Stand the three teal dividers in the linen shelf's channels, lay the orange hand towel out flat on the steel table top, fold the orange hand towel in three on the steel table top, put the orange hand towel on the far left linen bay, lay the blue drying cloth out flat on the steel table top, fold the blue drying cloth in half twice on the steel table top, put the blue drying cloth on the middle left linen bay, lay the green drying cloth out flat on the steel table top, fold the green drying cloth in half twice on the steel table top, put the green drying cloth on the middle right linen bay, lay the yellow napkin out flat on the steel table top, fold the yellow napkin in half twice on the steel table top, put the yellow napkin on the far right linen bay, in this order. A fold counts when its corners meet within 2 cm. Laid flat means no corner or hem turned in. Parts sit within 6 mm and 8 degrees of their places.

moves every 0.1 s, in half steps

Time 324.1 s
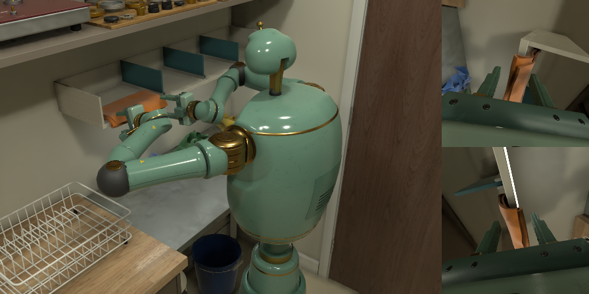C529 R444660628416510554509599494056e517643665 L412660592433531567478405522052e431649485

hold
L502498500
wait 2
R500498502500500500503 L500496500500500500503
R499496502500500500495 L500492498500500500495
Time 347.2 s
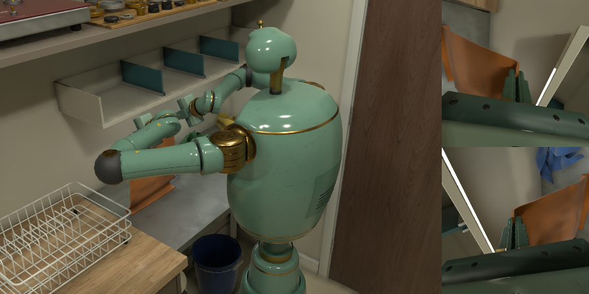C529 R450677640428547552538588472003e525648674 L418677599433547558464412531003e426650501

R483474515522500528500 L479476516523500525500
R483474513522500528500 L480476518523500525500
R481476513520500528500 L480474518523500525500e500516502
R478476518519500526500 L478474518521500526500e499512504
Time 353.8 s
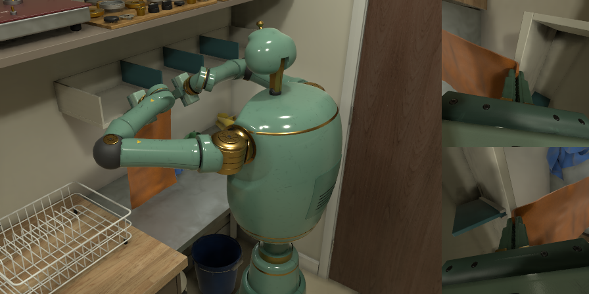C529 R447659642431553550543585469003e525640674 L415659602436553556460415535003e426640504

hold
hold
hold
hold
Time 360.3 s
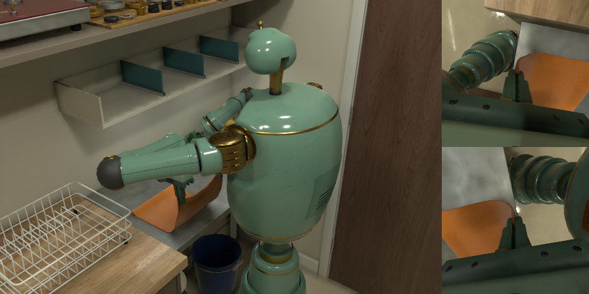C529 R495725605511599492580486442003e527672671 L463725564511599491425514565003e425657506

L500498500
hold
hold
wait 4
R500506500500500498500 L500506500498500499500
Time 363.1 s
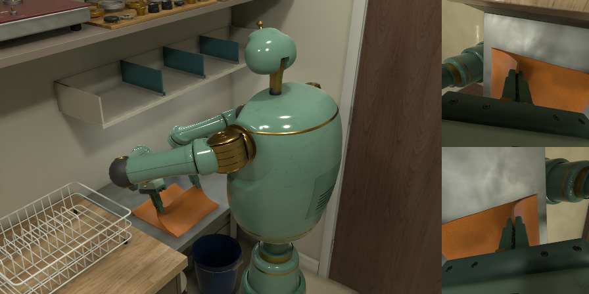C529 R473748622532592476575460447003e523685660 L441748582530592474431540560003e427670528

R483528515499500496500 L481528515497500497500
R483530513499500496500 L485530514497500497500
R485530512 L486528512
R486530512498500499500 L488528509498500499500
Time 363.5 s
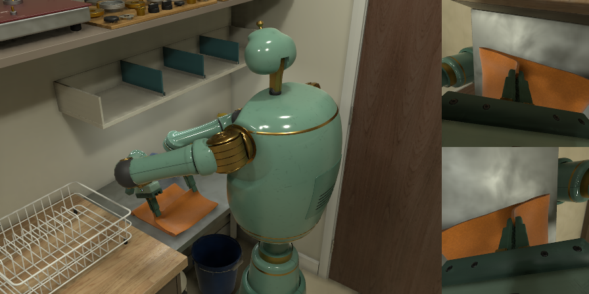C529 R470754625534591475574458447003e520687654 L438754584532591472432542560003e429675534

R490528509 L490526509
R493520506500502498500 L491520506
R495514503 L495514503500500500500
R498506500500500500500 L498508500
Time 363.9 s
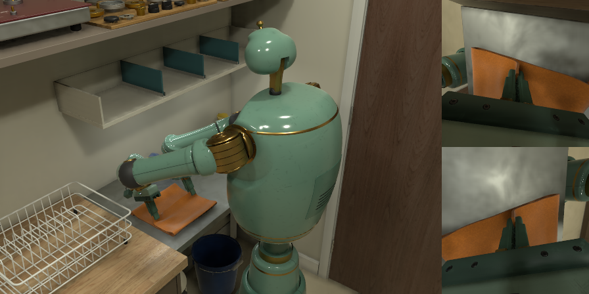C529 R468759626535590474573456447003e517689649 L436759586533590472432543559003e431678537

hold
hold
hold
R498498500500500500514 L500498500500500498514
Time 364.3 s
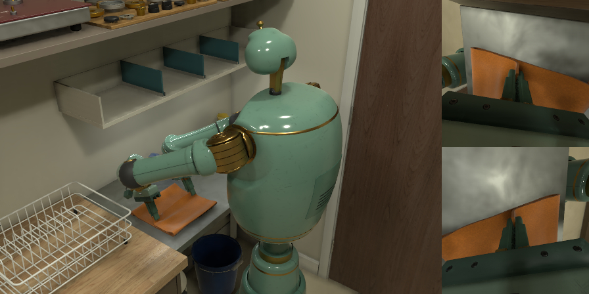C529 R468759626535590474573456447003e517689649 L436759586533590472432543559004e431678538

R498498500500500500515 L500496500500500498515
R498496500
L500496500
R500498500
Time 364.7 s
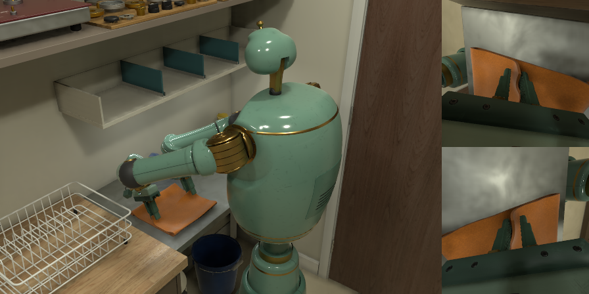C529 R467759626535590474573456447018e517688649 L436759586534590471432544559018e431678538

hold
L500500500
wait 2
R495496505503500503505 L495496505503500505505
R488492509506500509500 L488492511506500509500
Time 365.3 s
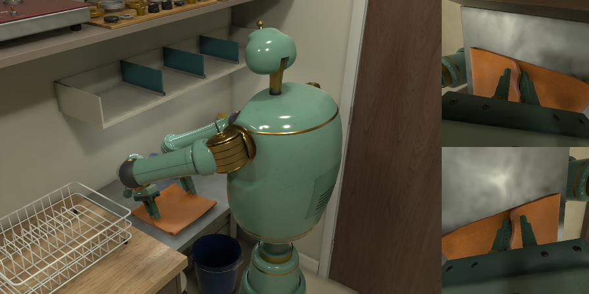C529 R467759627534590475573457447023e517688649 L435759587532591472432542559023e431678538

R483490515510500514500 L483488515511500512500
R480488518513500517505 L478486518515500517505
R478482520516500521500 L476482521518500520500
R476478521519500526505 L476478521521500524505
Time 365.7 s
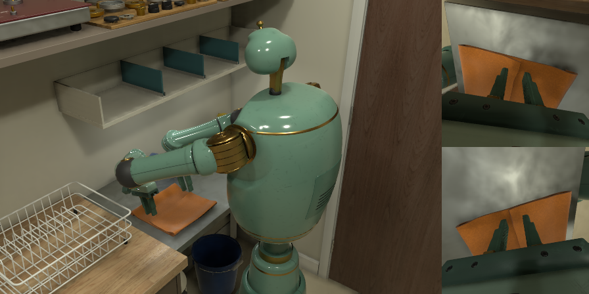C529 R462756630523596484578472444028e519687654 L430756590521596482428528563028e429675534

R476476521522500528500 L476478519523500525500
R478478518522500528504 L476478519523500527504
R476482519519500526500 L474480519523500525500
R472486522520500528504 L472484522523500525504
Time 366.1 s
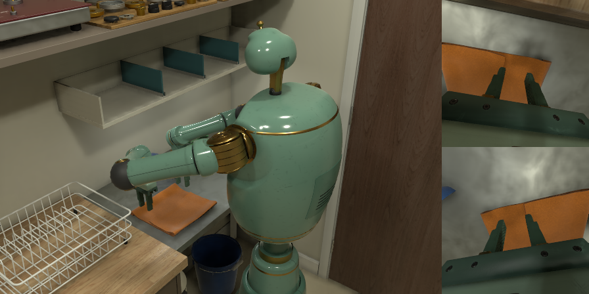C529 R457751635502600499581498441037e523685660 L425751595502600498425502566037e427672527

R471488524520500528500 L469488524523500525500
R472488526519500526503 L469490524523500525503
R469488524519500526500 L471490522522500523500e498498484
R472492522518500522500 L474492521520500520500
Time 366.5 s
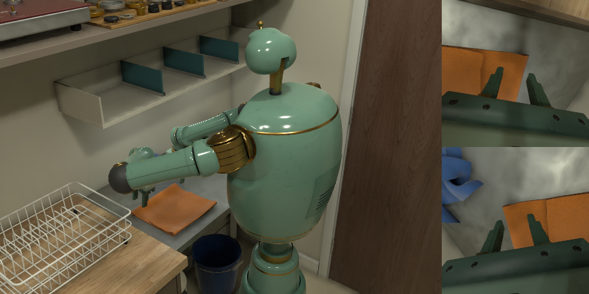C529 R450749640482597513579522443044e525685663 L418749600483597515426478564044e427672523

R480496518513500517500 L479494516515500517500
R485496514509500512500 L485496512509500512500
R492498508506500507500 L491498506506500507500
R496498501501500504505 L498500500503500503505
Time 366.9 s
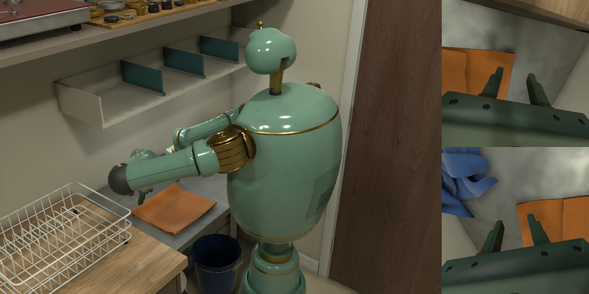C529 R447748643473594520576534445044e526685663 L414748603475594522429467562044e427673522

hold
R502498500500500500497 L502498500500500500497
hold
hold
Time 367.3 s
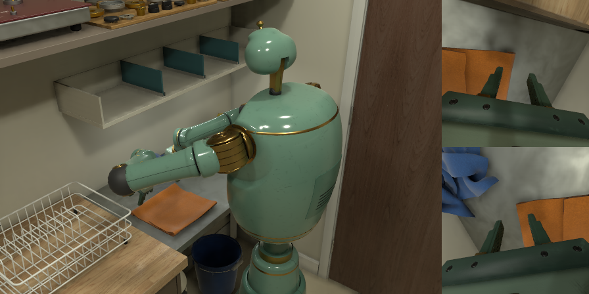C529 R447748643472594520576534445046e526685663 L414748603474594523429465562046e427673521

hold
R498506500497500497500 L500506500497500495500
R496514499494502491497 L499514502491498490496
R494522500488502485507 L495522505488496486500
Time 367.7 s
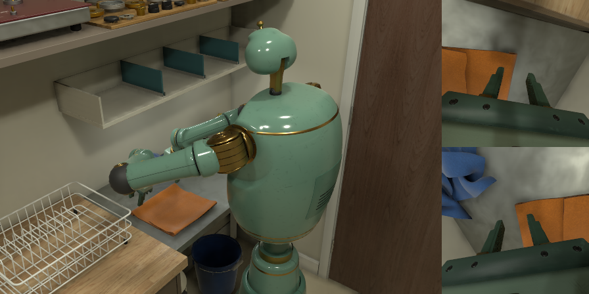C529 R446750643477596517577529443043e525686662 L414750603479596519427472562042e427673523

R492530502485504481497 L493530504485494483500
R494536500484504479500 L495536503482494480500
R497540497484502477500 L499540502482496478500
R500538498485502481500 L500538502485498481500
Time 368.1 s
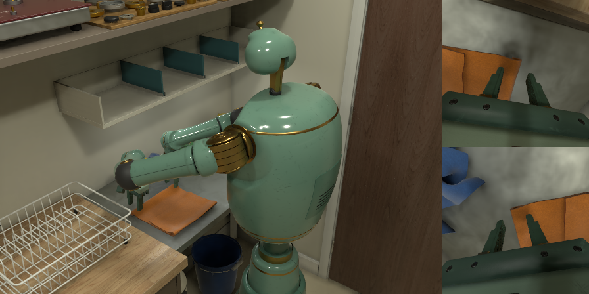C529 R445759643493600505579508439040e518686653 L413759604493600506422491562042e429676533

R500534500488502486500 L502534500488498486503
R500526500494500491500 L502526500492500492500
R501518498497500495500 L502518500495500495495
R501510498 L502508500
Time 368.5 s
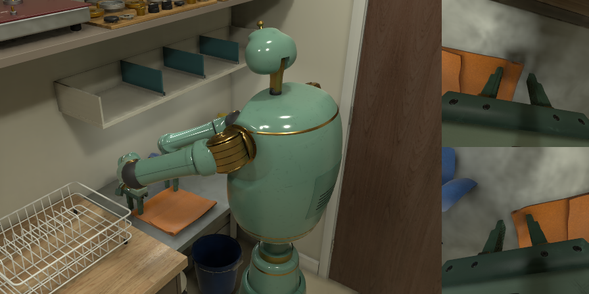C529 R445763643500600500579500438039e514686645 L413763604500600500421500562045e432680540

R502508500500500500500
L500506500500500500505
R502508500500500500500
hold
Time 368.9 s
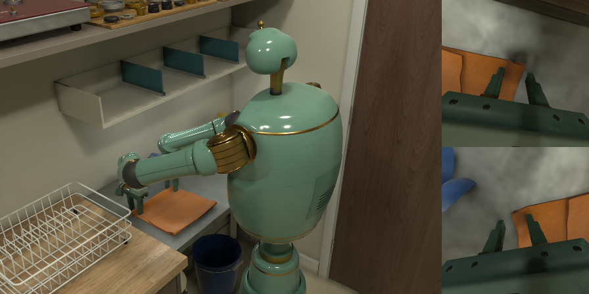C529 R445763643500600500579500439039e513686644 L413763604501600500421501562040e433680540

hold
R502508500500500500496 L500504498500500502495
R504508499500500500491 L501504498500500502490
R504508499 L501504496
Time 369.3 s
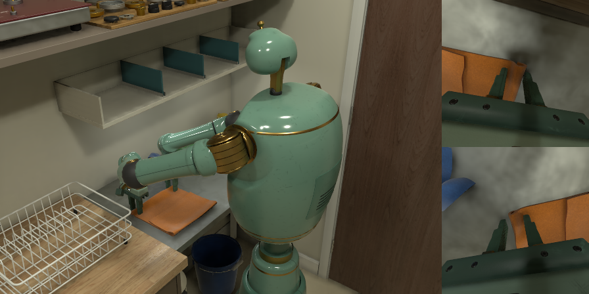C529 R445763642500600499579499439030e513686644 L414763604500600500421500562030e432680540

R504508501502500501496 L501504496500500500494
R506508499 L503504495
R508508498502500500495 L505504495500500502496
R510508498 L505504495
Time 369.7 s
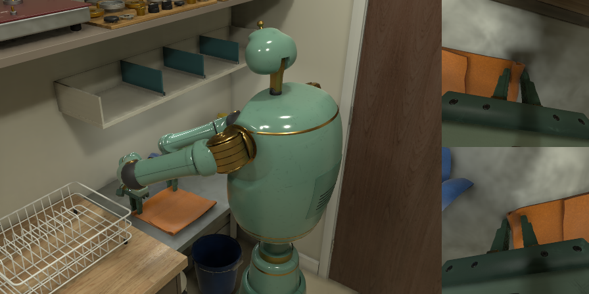C529 R445763642500600500579500439021e514687646 L414763603500600500421500562021e432680539

R508510498500500500494 L503504495500500500494
R507510496 L505504495
R507510496500502500494 L505506495500500500492
R507508496 L505506495
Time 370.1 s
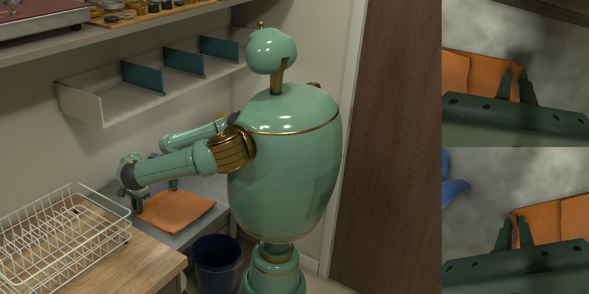C529 R446763641500600500579500438013e515687647 L415763602500600500421500562015e432680538

R507510496500500500494 L505506495
R507508496 L505506495
R509508496 L505506495
L503506495500500500490
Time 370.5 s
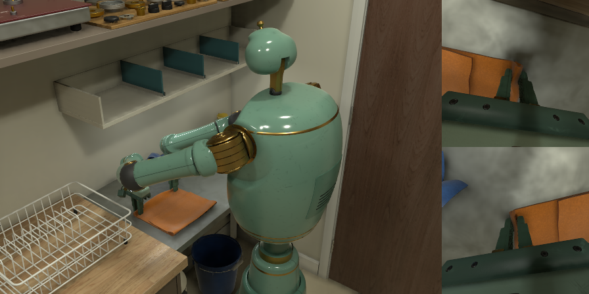C529 R447763640499600500579500439010e517688648 L416763602500600500421500562010e431680537

hold
L500506498500500500497
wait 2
L501506498498500500505
hold
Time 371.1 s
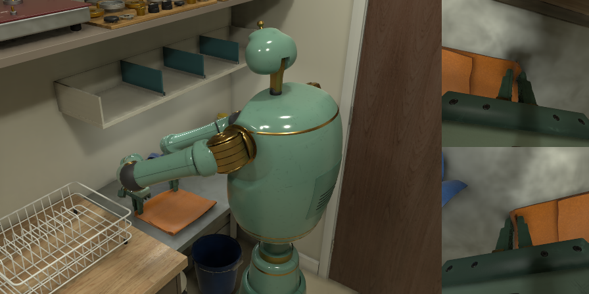C529 R447763640500600500579500439010e517688648 L416763602500600500421500562011e431680537

hold
R504508499502500500496 L500506498500500500490
hold
R504510499500500500504 L501506496500500500495
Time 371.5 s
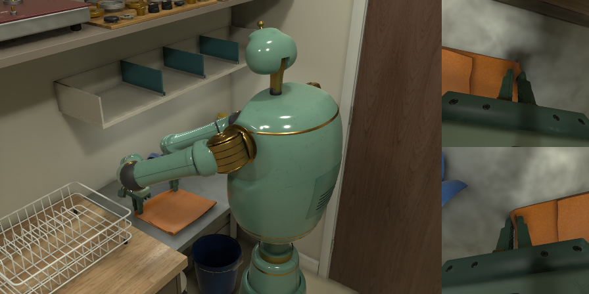C529 R447763640499600500579501439008e517688648 L416763602500600500421500562010e431680537

L501506498500500500495
R504508499500500498490 L501506498500500500495
hold
hold
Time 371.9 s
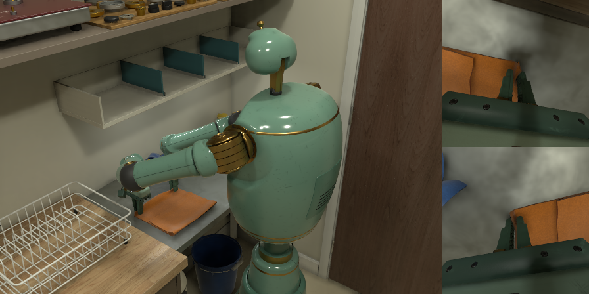C529 R447763640500600500579500439007e517688648 L416763602501600501421500562010e431680537

hold
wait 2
R504502499502500501500 L503498495500500502500
R506494499503500503500 L505492495501500504500
R509486496503500505500 L505482495504500507500
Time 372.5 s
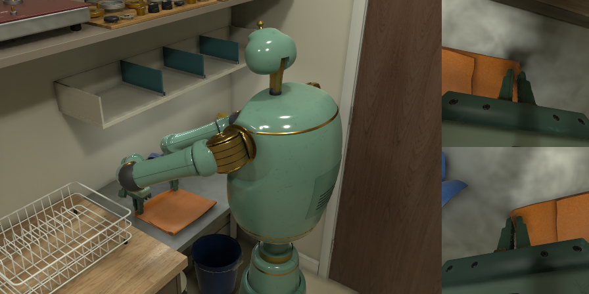C529 R448762640499600501579502439005e518688650 L417763601499600501421499562009e431679535

R513478495506500507500 L509474494506500507500
R514474490508500508500 L512470489506500509500
R517472487509500510500 L515472486509500510500
R520472482509500512500 L518474483509500512500
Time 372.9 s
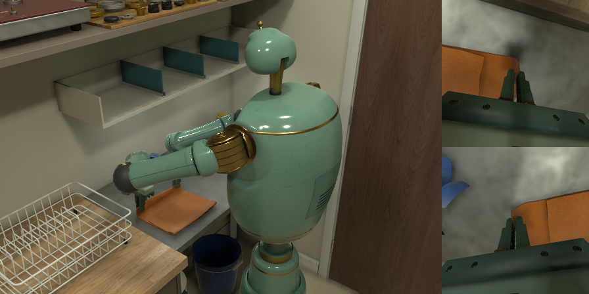C529 R451757638492599506579510439005e523688657 L419757599492599506422490562006e428676528

R524476481510500514500 L522476482510500514500
R524482481512500514500 L524480481512500514500e493486465
R524484481512500514500 L524484479512500514500
R526488479512500514500e517498516 L526488479510500514500
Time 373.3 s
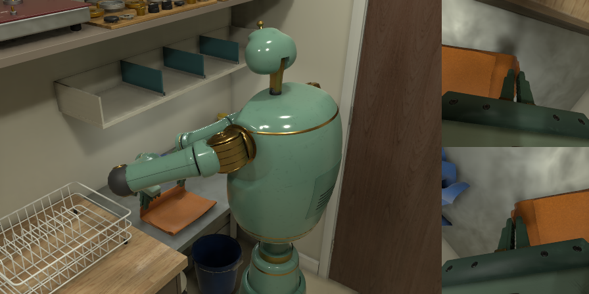C529 R456752634482597514577523440005e528689662 L424752595482597515424477560006e427673519

R526490479512500514500 L527492477510500514500
R528492478512500514500 L527492477512500514500
R529494476512500514500 L528492478512500514500
R529496476512500515500 L528496478512498515500
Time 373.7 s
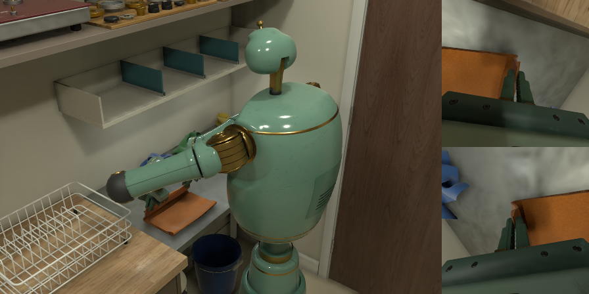C529 R462750629471593522574536443005e531689665 L430750590472593523427464558006e428674512

R528500478512500514500 L526502479512498514500
R528506478509500512500 L526506479510500514500
R527508477510500514500 L528508478510500514500
R528508478512500514500 L528508478509500512500
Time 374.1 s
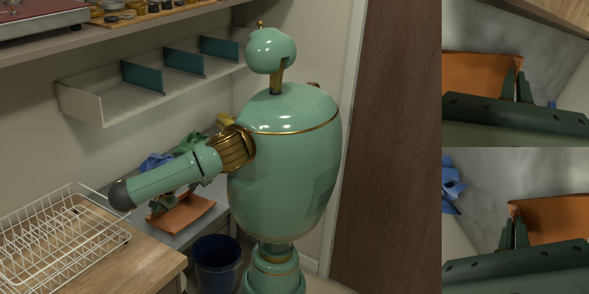C529 R467751625462588529569548446004e534693664 L435751586462588530431452554006e430678507

R529510482511500512500 L526510479509500512500
R525512483509500510500 L526512481509500510500
R521514484506500509500 L523512484506500509500
R515510486506500507500 L517510487506500507500
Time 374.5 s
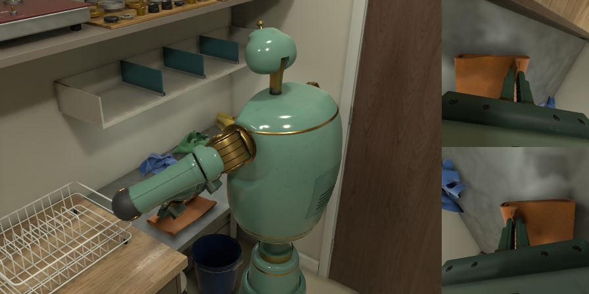C529 R473754621455583534565556449004e537698662 L441754582456583535435444551006e433683503

R510506489505500505500 L512508491505500505500
R504504493 L507504494
hold
hold
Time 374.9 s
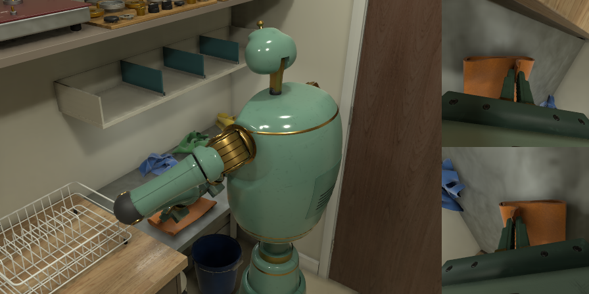C529 R474755619454581536564559450004e537700661 L442755581454581537436441550006e434684502

hold
R504500499 L503502497
R506502499 L505504497
R509504494 L507504494
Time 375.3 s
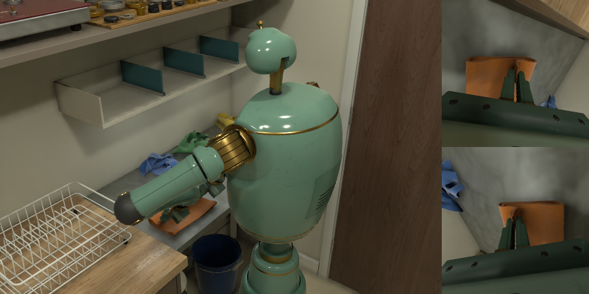C529 R475755619454581536564559450004e538700661 L443755580454581536436441550006e434685502

R510506491 L511504493
R510506491 L512504491
R512506489 L514506490
R514506488e499504496 L514506488
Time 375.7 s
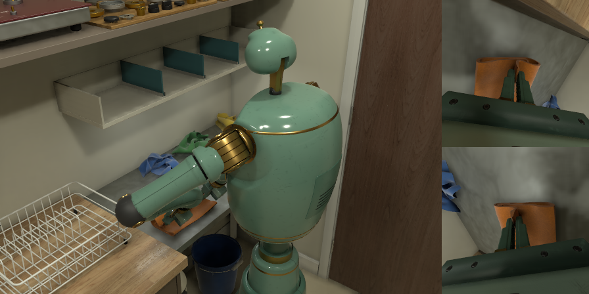C529 R477757617454581536564559450004e538702659 L446757578454581536436441550006e435686501

R514504490500500500500 L515504488498500500500
R514504490 L514504490
R514506490500502498500 L513504493500500498500
R511504493 L511504493
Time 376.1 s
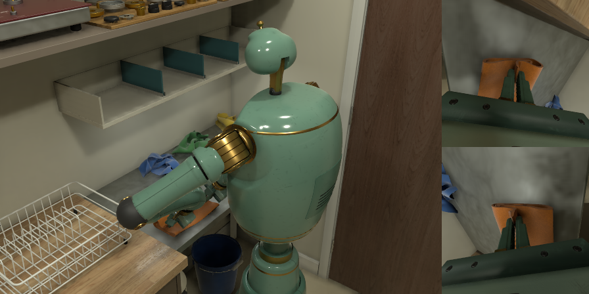C529 R480758615454581536564558450004e539703659 L449758576455582536436442550006e436687500

R507502494500500498500 L507504494
R503502497
hold
hold
hold
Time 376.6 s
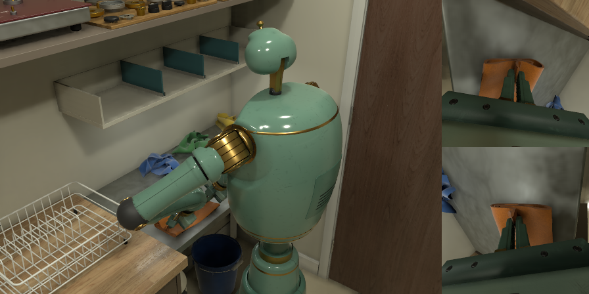C529 R481758614455582536565558450004e539703658 L449758576455582536436442550006e436688500

R499494502 L497492503
R493486506498500499500 L493486506498500499500e491486506
R488480509 L490482509497500497500e488482509
R483478513498500499500 L485478512497500497500
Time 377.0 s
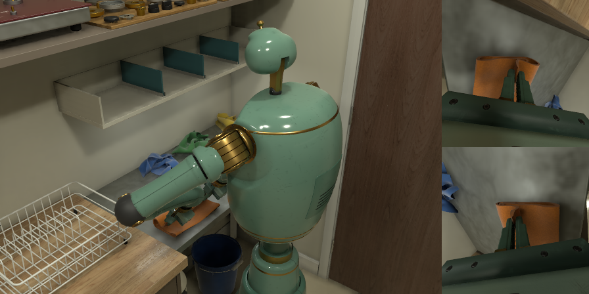C529 R479756616456583535565556449004e539702659 L448756577456583535435444551006e434685501

R480478518497500495500 L479476516497500495500
R476478521494500493500 L476476521494500493500
R473480523494500493500 L475482523494500493500
R471482524494500491500 L473484523494500491500
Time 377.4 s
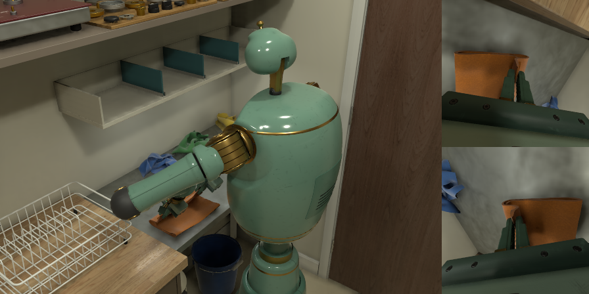C529 R473751620460586531568551447004e536698662 L442751582460586532432449553006e432681503

R471486524494500491500 L472486522491500490500
R472488522492500492500 L471488522491498490500
R472490522491500490500 L471492522494500491500
R471494522491500490500 L471494524493500489500
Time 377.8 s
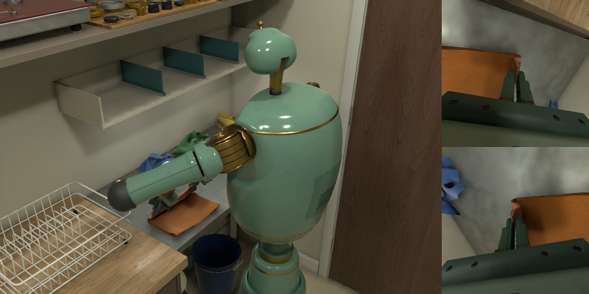C529 R467749625467591526571542444004e534693664 L435749586467590526429457556006e429677507

R469496524491500490500 L469496524491500490500
R469500524491500490500 L469498524491500490500
R471504524491500490500 L469502524491500490500
R471506524491500490500 L471506524491500488500
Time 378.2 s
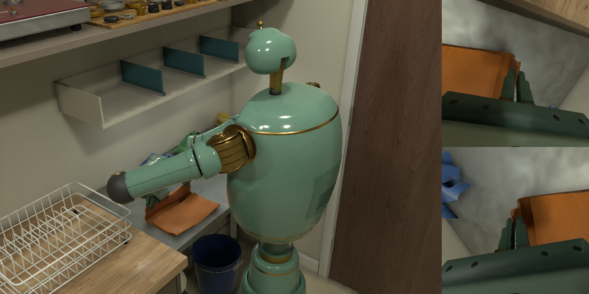C529 R460749631474595520574533442004e531690664 L428749592474594520426467558006e428674513

R473510523491500490500 L471510522491500488500
R473512523491500490500 L471512522493500489500
R473514523491500490500 L472514520494500491500
R475514523494500491500 L473514517494500491500
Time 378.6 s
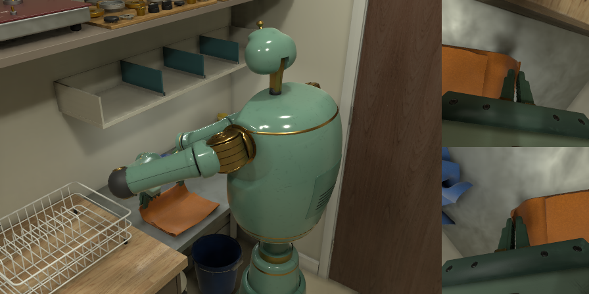C529 R454752636482597514577523440004e527689662 L422752597482597515423477560006e427674519

R476514519495500495500 L476514519494500493500
R479512516495500495500 L480514518495500495500
R485510512 L486514512497500495500e502500524
R490508511497500497500 L492510508497500497500
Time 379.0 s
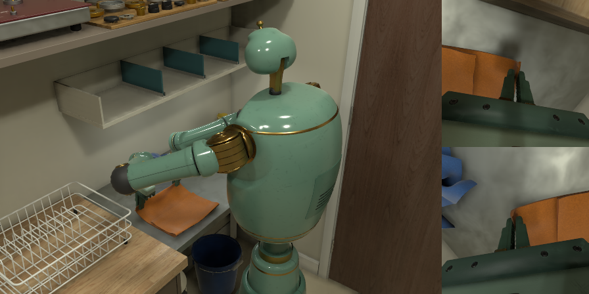C529 R449755639485598511577518439004e524688659 L418755600486598511423482561006e428675525

R495506503 L495504503
R498500500500500500500 L498500500
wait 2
R502500500
R502498500 L502498500
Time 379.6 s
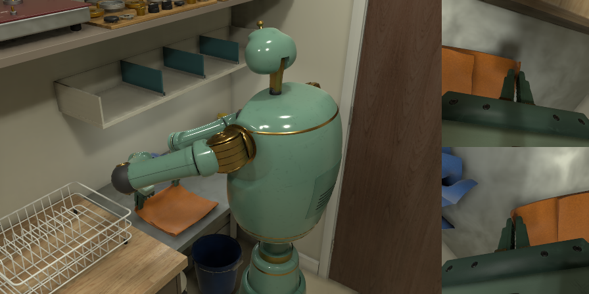C529 R449756639486598511578518439004e524688658 L417756600486598511423482561006e428675527

R504488499502500501500 L503488497502500501500
R506478499505500505500 L503478497505500505500
R505472495506500507500 L503472497506500507500
R503474495506500507500 L505474497504500507500
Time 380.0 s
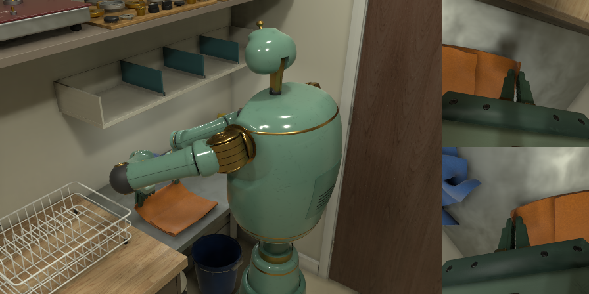C529 R450752639482598514577522440004e525688660 L418752600483598514423478560006e427673524

R501484498
L500496500
L500498500
hold
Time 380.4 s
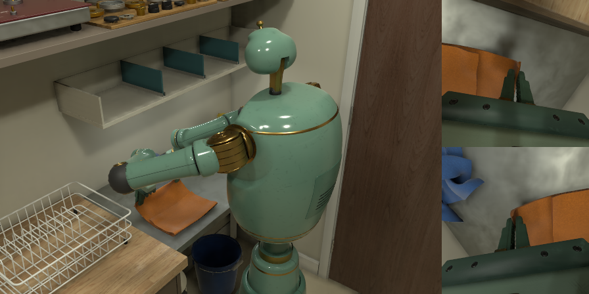C529 R450750639481597515577524440004e525687661 L418750600481597515424476560006e427673523

R502498500
R500498500500500500540 L500498500502500501540
R493492506500500500540 L493492506502500501540
R486486510500500500540 L488486509500500500537
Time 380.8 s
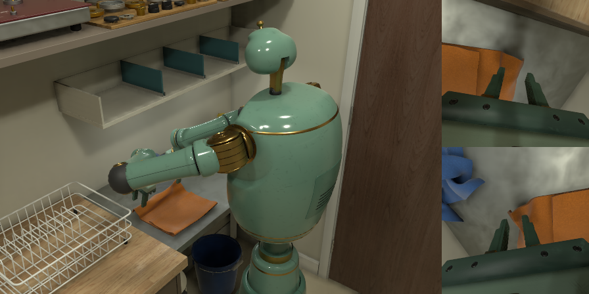C529 R449749639481597515577524440040e525687661 L418749600481597516424475560046e427672523

R490488509500500500520 L490488509
hold
hold
hold
hold
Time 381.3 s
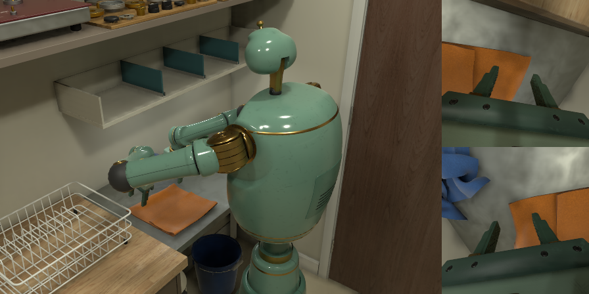C529 R448748640481597515577524440060e524686661 L416748601481597515424476560060e427672524

hold
R509496494498500499510 L509496494497500497510
R517490487495500495530 L517490485494500493530
R526488479491500490500 L526488479492500492500
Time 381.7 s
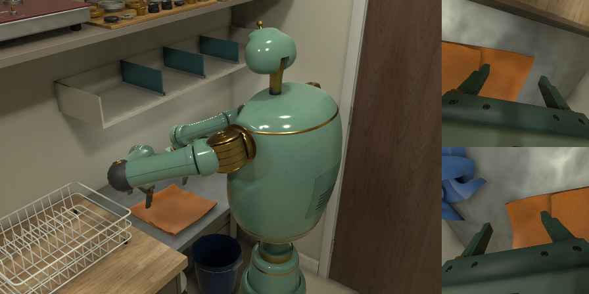C529 R450747639484598512577521440090e525685662 L419747599484598513423480561090e427671523

R530490474491500488500 L533490475491500488500
R535494468490500486500 L538494472490500486500
R537500466490500486500 L543500473491500488500
R536506462491500488500 L545506476491500488500
